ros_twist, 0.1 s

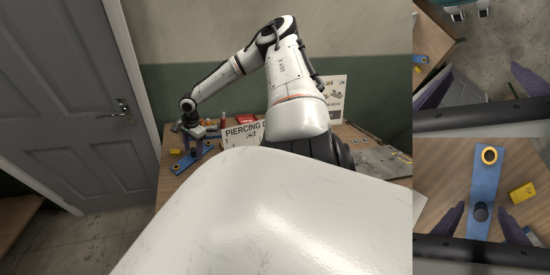R 375 -447 33, 0 0 -100, 97 -26 0, 74. L 366 72 490, 0 0 -100, 0 100 0, 128. Base. Head -62 40. Camera 110 -75 515, 35 -67 -65, -88 -47 0

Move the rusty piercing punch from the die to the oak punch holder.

right_twist: {linear: {x: -0.001, y: -0.036, z: 0.192}, angular: {x: 0.00, y: -0.02, z: -0.27}}
right_gripper: {position: 0.074}
left_twist: {linear: {x: 0.000, y: 0.000, z: 0.000}, angular: {x: 0.00, y: 0.00, z: 0.00}}
left_gripper: {position: 0.128}
cmd_vel: {linear: {x: 0.000, y: 0.000}, angular: {z: 0.00}}
head: {pan: 0.00, tilt: 0.00}
